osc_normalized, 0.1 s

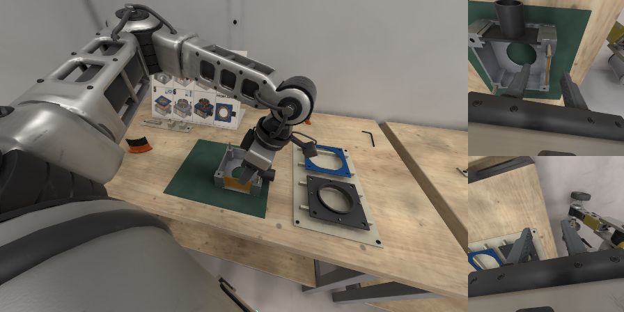R 361 -265 177, 0 0 -100, -94 -34 0, 48. L 332 165 89, -10 28 -95, -98 -20 4, 49. Base. Head 35 45. Camera 106 47 401, 58 41 -71, 58 -82 0

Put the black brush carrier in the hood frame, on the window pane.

[0.000, 0.000, 0.000, 0.000, 0.000, 0.000, 0.13, 0.063, -0.117, 0.008, -0.070, 0.047, -0.250, -0.39, 0.000, 0.000, 0.000, 0.000, 0.000]
